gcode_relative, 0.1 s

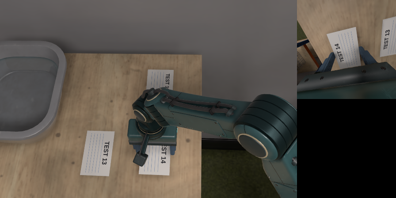R 449 67 39, 0 0 -100, 70 71 0, 75. Camera 101 293 977, 43 -28 -86, -65 -75 -8

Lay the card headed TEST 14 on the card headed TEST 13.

G91 G1 X2.5 Y3.0 Z2.0 A0.0 B0.0 C0.0 S72.8
